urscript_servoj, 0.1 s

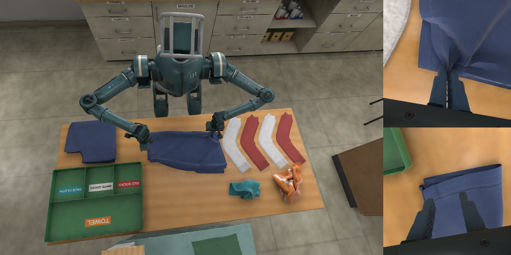R joints 95 55 -94 114 -87 89 -31, 414 -227 132, 0 0 -100, -100 0 0, 36. L joints 82 56 -103 130 -106 78 -109, 325 196 27, 0 0 -100, -9 -100 0, 4. Torso joints 357. Base. Camera 806 -107 1323, -37 12 -92, 12 99 8
servoj([1.6564, 0.9682, -1.6466, 1.9924, -1.5239, 1.5457, -0.5490]) # right
rq_move(171) # right
servoj([1.4313, 0.9795, -1.7898, 2.2688, -1.8467, 1.3691, -1.9064]) # left
rq_move(246) # left
set_torso([0.357])
set_base([0.000, 0.000, 0.0000])

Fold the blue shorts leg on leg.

servoj([1.4265, 0.9805, -1.7940, 2.2851, -1.8561, 1.3783, -1.8720]) # left
rq_move(255) # left
